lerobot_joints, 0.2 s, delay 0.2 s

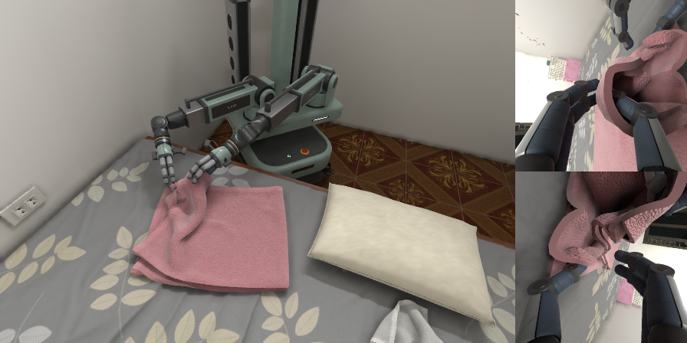R joints 77 90 60 66 -73 -89, 384 -658 67, 92 -8 -38, 39 7 92, 38, tips 0 -28 145, 12 27 146, -12 27 147. L joints -58 93 195 35 -21 -22, 454 -574 126, 32 -91 -25, -31 15 -94, 0, tips 0 10 146, 12 -9 148, -12 -6 148. Torso joints 83. Camera 1068 -612 775, -63 28 -73, 39 92 1
{"right_j1.pos": 76.9, "right_j2.pos": 90.4, "right_j3.pos": 60.0, "right_j4.pos": 66.3, "right_j5.pos": -73.3, "right_j6.pos": -88.6, "right_grip.pos": 30, "right_thumb_x.pos": 0.0, "right_thumb_y.pos": -28.0, "right_thumb_z.pos": 145.5, "right_index_x.pos": 11.5, "right_index_y.pos": 26.5, "right_index_z.pos": 146.4, "right_middle_x.pos": -11.5, "right_middle_y.pos": 27.1, "right_middle_z.pos": 146.8, "left_j1.pos": -58.0, "left_j2.pos": 92.9, "left_j3.pos": 194.7, "left_j4.pos": 34.6, "left_j5.pos": -21.5, "left_j6.pos": -21.6, "left_grip.pos": 0, "left_thumb_x.pos": 0.0, "left_thumb_y.pos": 10.0, "left_thumb_z.pos": 146.0, "left_index_x.pos": 11.5, "left_index_y.pos": -8.7, "left_index_z.pos": 147.5, "left_middle_x.pos": -11.5, "left_middle_y.pos": -6.2, "left_middle_z.pos": 147.9, "t1.pos": 82.9}

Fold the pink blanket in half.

{"right_j1.pos": 74.4, "right_j2.pos": 93.2, "right_j3.pos": 56.8, "right_j4.pos": 55.6, "right_j5.pos": -74.4, "right_j6.pos": -114.9, "right_grip.pos": 24, "right_thumb_x.pos": 0.0, "right_thumb_y.pos": -25.0, "right_thumb_z.pos": 145.5, "right_index_x.pos": 11.5, "right_index_y.pos": 23.5, "right_index_z.pos": 146.4, "right_middle_x.pos": -11.5, "right_middle_y.pos": 22.3, "right_middle_z.pos": 146.3, "left_j1.pos": -56.8, "left_j2.pos": 93.2, "left_j3.pos": 187.7, "left_j4.pos": 36.8, "left_j5.pos": -22.4, "left_j6.pos": -24.0, "left_grip.pos": 0, "left_thumb_x.pos": 0.0, "left_thumb_y.pos": -19.6, "left_thumb_z.pos": 127.8, "left_index_x.pos": 11.5, "left_index_y.pos": 16.5, "left_index_z.pos": 134.3, "left_middle_x.pos": -11.5, "left_middle_y.pos": 20.0, "left_middle_z.pos": 133.4, "t1.pos": 82.9}
